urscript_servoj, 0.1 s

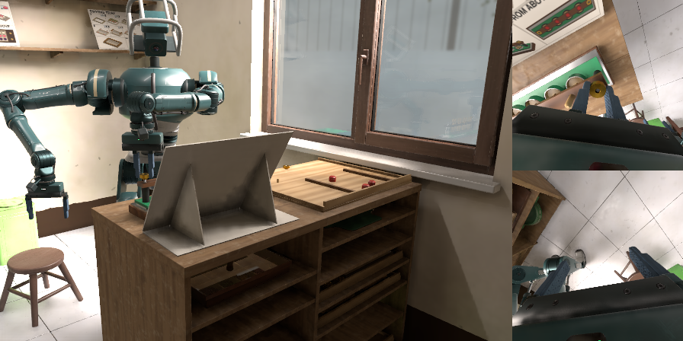R joints 47 82 -91 117 -118 55 -136, 281 -380 683, 0 0 -100, 0 -100 0, 110. L joints 89 -3 -83 40 -96 93 37, 591 2 915, 0 0 -100, -11 -99 0, 27. Torso joints 337. Base. Camera 1866 144 1244, -96 14 -25, 15 99 2
servoj([0.8255, 1.4391, -1.5880, 2.0404, -2.0646, 0.9637, -2.3813]) # right
rq_move(0) # right
servoj([1.5497, -0.0601, -1.4556, 0.6917, -1.6756, 1.6305, 0.6422]) # left
rq_move(192) # left
set_torso([0.337])
set_base([0.000, 0.000, 0.0000])

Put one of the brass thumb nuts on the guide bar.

servoj([1.5512, -0.0584, -1.4656, 0.6946, -1.6673, 1.6248, 0.2431]) # left
rq_move(206) # left
